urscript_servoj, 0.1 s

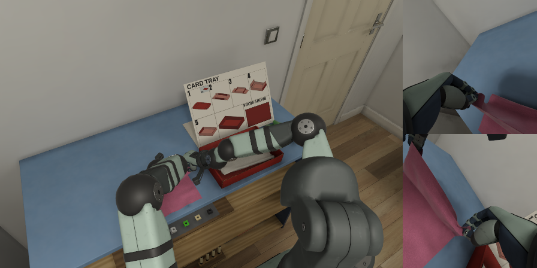R joints 123 20 49 102 35 17 -27, 579 -57 96, 14 5 -99, 94 30 15, 0, tips 13 39 101, 18 47 104, 4 50 104, -11 46 102. L joints 129 -6 34 88 67 -17 58, 562 160 107, 13 -2 -99, -38 -93 -3, 0, tips 14 -40 103, 18 -43 105, 4 -44 104, -11 -39 102. Torso joints 732. Base. Camera 8 190 911, 63 -33 -71, -46 -89 0
servoj([2.1398, 0.3405, 0.8553, 1.7884, 0.6045, 0.2958, -0.4735]) # right
rq_move(255) # right
set_thumb([0.013, 0.039, 0.101]) # right
set_index([0.018, 0.047, 0.104]) # right
set_middle([0.004, 0.050, 0.104]) # right
set_ring([-0.011, 0.046, 0.102]) # right
servoj([2.2538, -0.1056, 0.5918, 1.5403, 1.1692, -0.2985, 1.0129]) # left
rq_move(255) # left
set_thumb([0.014, -0.040, 0.103]) # left
set_index([0.018, -0.043, 0.105]) # left
set_middle([0.004, -0.044, 0.104]) # left
set_ring([-0.011, -0.039, 0.102]) # left
set_torso([0.732])
set_base([0.000, 0.000, 0.0000])

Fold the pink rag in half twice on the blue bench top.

servoj([2.1410, 0.3088, 0.8609, 1.6846, 0.6211, 0.2048, -0.4852]) # right
set_thumb([0.014, 0.046, 0.098]) # right
set_index([0.017, 0.040, 0.101]) # right
set_middle([0.004, 0.049, 0.103]) # right
servoj([2.2510, -0.1194, 0.5526, 1.4503, 1.1318, -0.3202, 0.8824]) # left
set_thumb([0.015, -0.054, 0.096]) # left
set_index([0.016, -0.032, 0.100]) # left
set_middle([0.003, -0.042, 0.103]) # left
set_base([0.000, 0.000, 0.0002])
